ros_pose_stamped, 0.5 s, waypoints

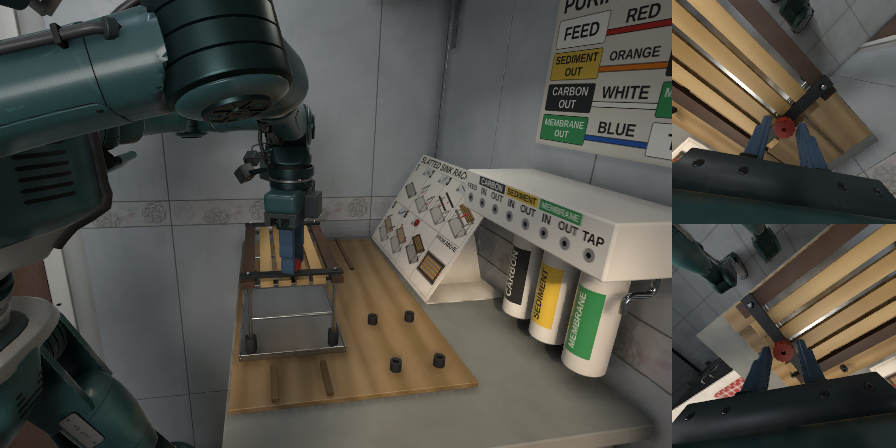R 397 70 178, 1 0 -100, 30 95 1, 35. L 375 330 177, 0 0 -100, -57 82 0, 35. Base. Camera 398 -526 432, 11 95 -31, 99 -10 3
right_pose: {position: {x: 0.3968, y: 0.0700, z: 0.1779}, orientation: {x: 0.152, y: 0.988, z: 0.003, w: 0.005}}
right_gripper: {position: 0.0348}
left_pose: {position: {x: 0.3752, y: 0.3295, z: 0.1767}, orientation: {x: -0.300, y: 0.954, z: 0.002, w: 0.000}}
left_gripper: {position: 0.0350}
base: {forward: 0.0000, left: 0.0000, turn_left: 0.000}

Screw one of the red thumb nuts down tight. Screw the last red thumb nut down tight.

right_pose: {position: {x: 0.3966, y: 0.0697, z: 0.1778}, orientation: {x: -0.360, y: 0.933, z: 0.002, w: 0.006}}
left_pose: {position: {x: 0.3757, y: 0.3302, z: 0.1771}, orientation: {x: -0.755, y: 0.656, z: 0.002, w: 0.000}}
base: {forward: -0.0002, left: 0.0001, turn_left: 0.000}
